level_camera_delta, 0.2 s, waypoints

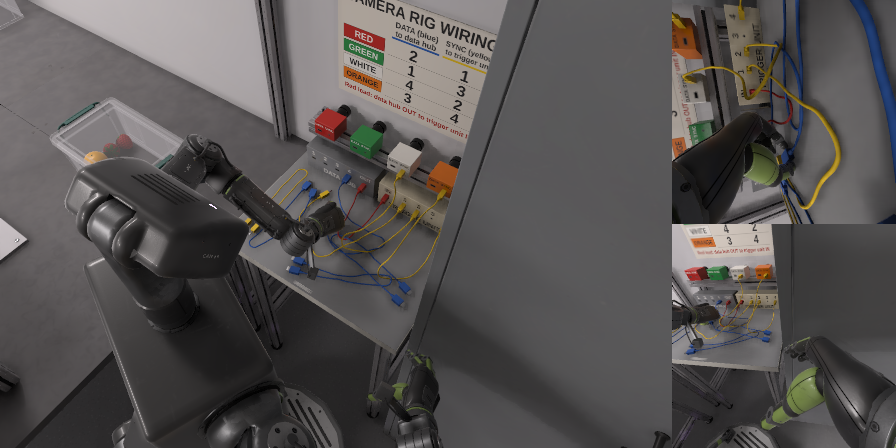R 101 950 312, -44 78 44, 71 1 70, 96, tips 15 -12 123, 21 106 124, 4 106 125, -13 107 122, -28 104 102. L -44 1073 790, -24 66 71, -95 0 -31, 10, tips 14 -30 124, 15 -66 125, 7 -43 74, -10 -40 66, -22 -39 60. Base. Camera 1085, -1 81 58, 100 1 0

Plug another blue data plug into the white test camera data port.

R500500500500500500500 L502476497500500500493t501496500i501505500m500500500r500500499l500500499 B500500500
